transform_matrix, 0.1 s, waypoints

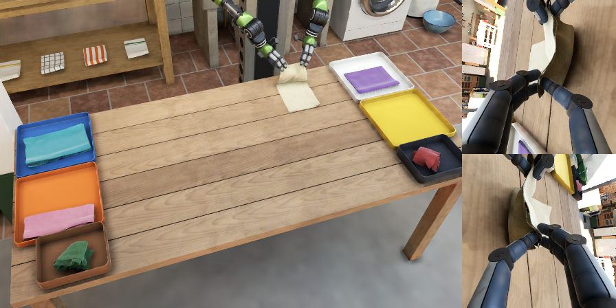R 284 -52 106, 70 50 -50, 59 -2 81, 0, tips 0 -8 147, 12 6 148, -12 6 148. L 287 62 105, 71 -50 -50, -59 -3 -81, 0, tips 0 9 146, 12 -5 147, -12 -4 147. Base. Camera 1863 -807 1393, -64 20 -74, 30 95 0
right matrix: -0.394 0.592 0.703 0.284 0.864 -0.023 0.503 -0.052 0.314 0.806 -0.502 0.106; gripper: 0.000; thumb: 0.000 -0.008 0.147; index: 0.012 0.006 0.148; middle: -0.012 0.006 0.148
left matrix: -0.386 -0.592 0.708 0.287 -0.868 -0.028 -0.497 0.062 0.314 -0.805 -0.503 0.105; gripper: 0.000; thumb: 0.000 0.009 0.146; index: 0.012 -0.005 0.147; middle: -0.012 -0.004 0.147
base: 0.000 0.000 0.000

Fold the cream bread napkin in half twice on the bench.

right matrix: -0.403 0.592 0.698 0.283 0.859 -0.018 0.511 -0.051 0.315 0.806 -0.501 0.106; thumb: 0.000 0.000 0.144; index: 0.012 -0.002 0.145; middle: -0.012 -0.001 0.145
left matrix: -0.386 -0.592 0.708 0.285 -0.867 -0.029 -0.497 0.062 0.314 -0.806 -0.502 0.105; thumb: 0.000 0.005 0.144; index: 0.012 -0.002 0.145; middle: -0.012 -0.001 0.145
